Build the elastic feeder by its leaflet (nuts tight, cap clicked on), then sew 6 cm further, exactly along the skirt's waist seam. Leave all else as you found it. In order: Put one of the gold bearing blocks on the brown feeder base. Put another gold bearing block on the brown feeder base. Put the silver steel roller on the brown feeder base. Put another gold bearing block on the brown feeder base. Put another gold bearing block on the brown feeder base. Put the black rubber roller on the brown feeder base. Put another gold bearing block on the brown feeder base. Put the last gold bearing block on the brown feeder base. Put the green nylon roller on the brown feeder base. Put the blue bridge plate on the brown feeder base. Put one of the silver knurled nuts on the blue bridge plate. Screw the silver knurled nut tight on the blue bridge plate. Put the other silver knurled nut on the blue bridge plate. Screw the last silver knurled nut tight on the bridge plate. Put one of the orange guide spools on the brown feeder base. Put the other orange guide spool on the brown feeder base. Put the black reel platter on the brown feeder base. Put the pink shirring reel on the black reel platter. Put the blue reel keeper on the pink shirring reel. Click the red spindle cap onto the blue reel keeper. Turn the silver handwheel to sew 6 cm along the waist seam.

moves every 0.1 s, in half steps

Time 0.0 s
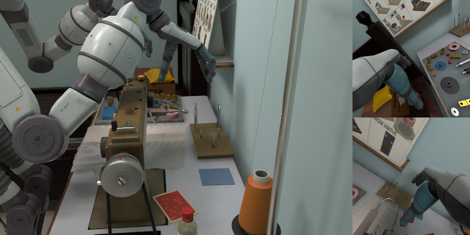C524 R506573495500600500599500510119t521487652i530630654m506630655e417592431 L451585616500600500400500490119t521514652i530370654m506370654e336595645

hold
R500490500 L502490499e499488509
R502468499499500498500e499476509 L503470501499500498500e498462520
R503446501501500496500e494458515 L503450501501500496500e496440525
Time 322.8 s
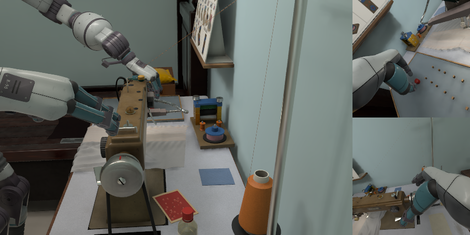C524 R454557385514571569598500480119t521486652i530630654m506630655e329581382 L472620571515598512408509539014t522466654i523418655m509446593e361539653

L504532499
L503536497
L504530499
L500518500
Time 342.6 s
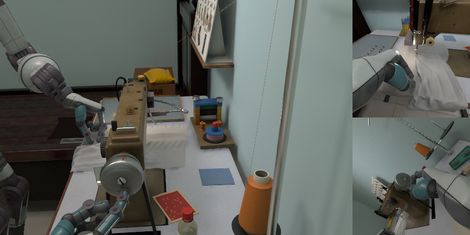C524 R458602381501492600600498499000t544596617i541628652m507550581e349588401 L429629501517587454412492453000t521455653i524428655m509445593e332587611

R516422537i494490503
R473428534i498494502
R438446529i500491503e460512505
R420484526i504489503e454514509 Li498492502
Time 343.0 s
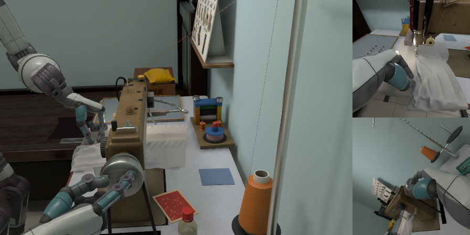C524 R455588382501494600600501499000t544596617i533641648m507550581e343590402 L429629501517587453412492453000t521455654i524429654m509445593e332587611

R421524522i505485505 Lt500500499
R448560521i503481507
R484576520i500480508
R528570522i495479508 Li499495501
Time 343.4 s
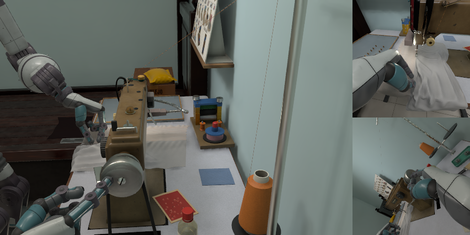C524 R445598382500493600600499500000t544596617i547644646m507550581e337592404 L429629501517587453412492453000t521455653i524428655m509445593e332587611

R561552524i494478508 Lt500497499i500502499m500500498
R575512528i491479507 Lt501493498i501507498m500501496
R572472533i491482505 Lt501489497i502512496
R547438535i492486503 Lt501488496i502511496m500500496
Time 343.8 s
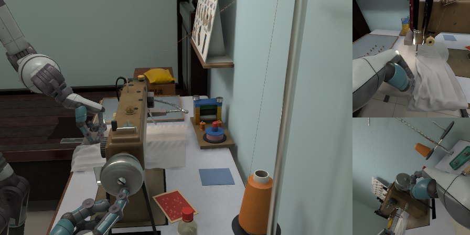C524 R458601381501492600600498499000t544596617i542626653m507550581e349589402 L429630501517587453412492453000t522450651i525434653m509446590e332587611

R514422537i493488502 Lt500493498i501506498m500500496
R473434534i497489502 Lm500500496
R445456531i499490502 L500506506m500500496
R453478530i501490503 Lt500495499i501504499m500500496
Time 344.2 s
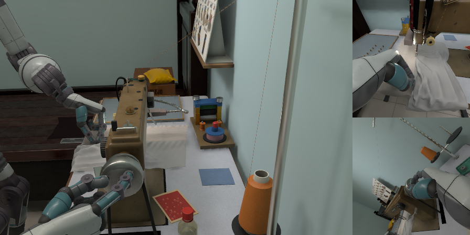C524 R455589382501494600600501499000t544596617i533637649m507550581e344590402 L429630501516587453412491453000t523450651i525434653m509446585e332587611

R477492527i502485505 Lt499496499i500503499m500500496
Ri503484506 Li500503499m500500496
Lt499498500i500502500m500499497
Ri503481506 Lt499499500i500501500
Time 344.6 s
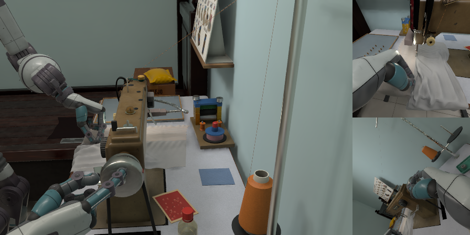C524 R453588382501494600600501499000t544596617i535640648m507550581e342591403 L429629501516587453412491453000t522450652i525434653m509445580e332587611

R496496527i503480506 Lt499500500i500499500m500499500
Ri504479507 Lt499504501i499496501m500500504
Ri504479507 Lm500501507
Ri505478507 Lm500501508
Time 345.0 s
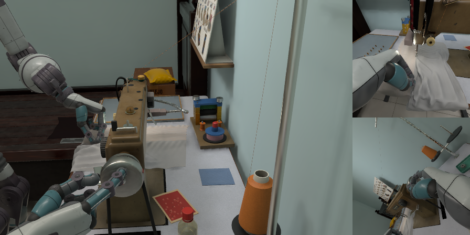C524 R453588382501494600600502499000t544596617i536640648m507550581e342591403 L429629501516587453412491453000t522451652i525433654m509445583e332587611

Ri505478507 Lt499502501m500500506
Ri505477507 Lm500500504
Ri506477506
hold
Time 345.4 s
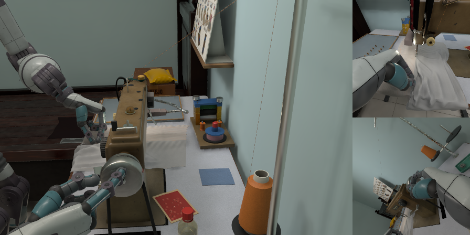C524 R453589382501493600600502499000t544596617i539639649m507550581e342591403 L429629501516587453412491453000t522451652i525433654m509446590e332587611

Ri505477506 Lm500500501
Ri503477506
Lm500500501
hold
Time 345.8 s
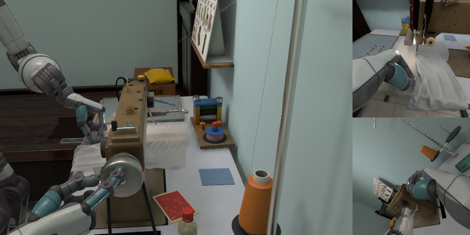C524 R453588382501493600600502499000t544596617i542637649m507550581e341591403 L429629501516587453412491453000t522451653i525433654m509446591e332587611

Ri501477505
hold
R479502526
R452516526
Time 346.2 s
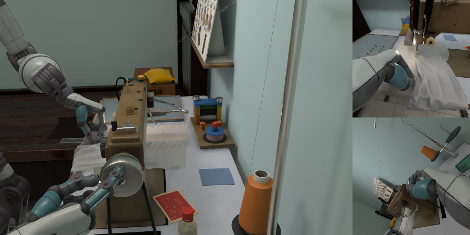C524 R452589382501493600600502499000t544596617i543636649m507550581e341591403 L429629501516587453412491453000t522452653i525433654m509446591e332587611

R447542526i499478506 L499508503
R468568523i495477507
R508574523i491476507 L501508502
R549564526i488477507
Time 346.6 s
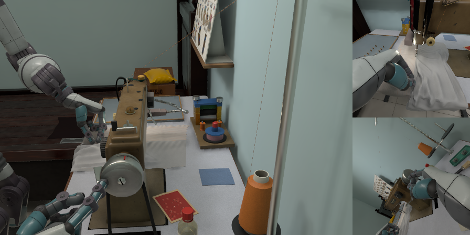C524 R446600381501492600600499499000t544596617i551632650m507550581e339592404 L429629501517587453412492453000t522452653i525432654m509446591e333587611

R573530531i487481505 L503508501
R579490535i487485504
R561452539i489486503 L503508501
R530424541i494492502
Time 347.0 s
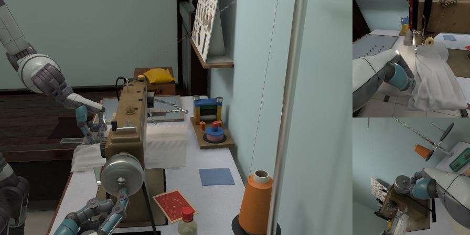C524 R460600380502491600600499498000t544596617i537616655m507550581e351588401 L429629501516587454412492453000t522452653i525432654m509446591e333587611

R490420539i498494501
R451430535i500495501
R427466533i504494502
R418508527i506494502 L499508504
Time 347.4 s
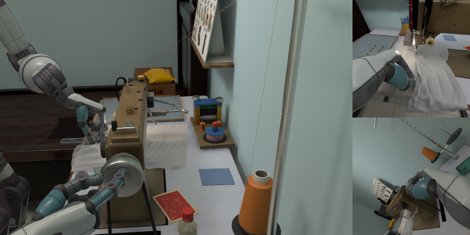C524 R453588382501495600600501499000t544596617i533636650m507550581e341590402 L430629501516587453412491453000t523453653i525433654m509446591e333587610

R439546525i506491503
R470572523i503486505
R509574522i498483506 L499508504
R548562524i495482506
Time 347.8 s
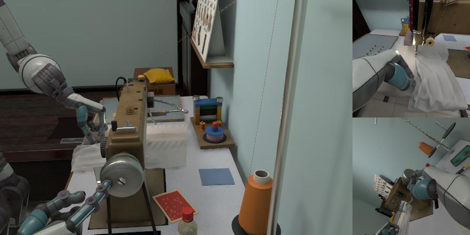C524 R446600382500493600600499500000t544596617i548639648m507550581e339591404 L430629501517587453412491453000t523453653i525432654m509446591e333587610

R573528529i491485506
R578490533i491487504 Lt499501500
R559452533i491490503
R528426533i494492502
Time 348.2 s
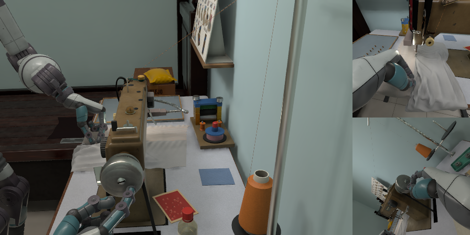C524 R460599381501492600600499499000t544596617i540630651m507550581e350588401 L430629501517587453412492453000t522453653i525432654m509446591e333587610

R487424532i496493502
R450436527e468510504
R430468523i501489504
R422510519i502486505
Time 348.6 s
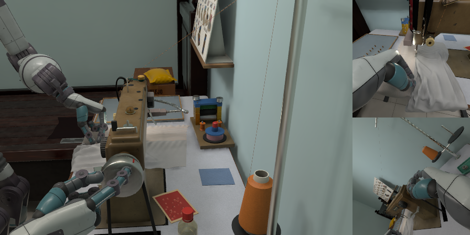C524 R453587382501494600600501499000t544596617i535643647m507550581e342591403 L430629501516587453412491453000t523454653i525433654m509446591e333587610

R439550520i501484506
R469576521i501482507
R510580524i499481507 L501508504
R549568528i495480507
